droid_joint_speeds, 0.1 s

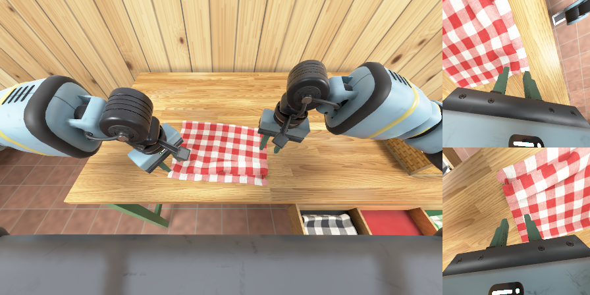R joints 109 40 -77 114 -96 95 -93, 465 -148 874, 2 6 -100, 24 97 7, 34. L joints 118 44 -90 129 -99 86 -44, 416 145 862, 12 -6 -99, -77 63 -13, 31. Torso joints 355. Base. Head 0 55. Camera 204 0 1245, 57 0 -82, 0 -100 0

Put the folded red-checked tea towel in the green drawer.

[0.15, -0.33, -0.07, -0.41, -0.05, 0.14, -0.16, 0.69, 0.08, -0.26, -0.05, 0.14, -0.22, 0.10, -0.21, 0.72, -0.003, 0.000, 0.000, 0.00, 0.00, 0.00]
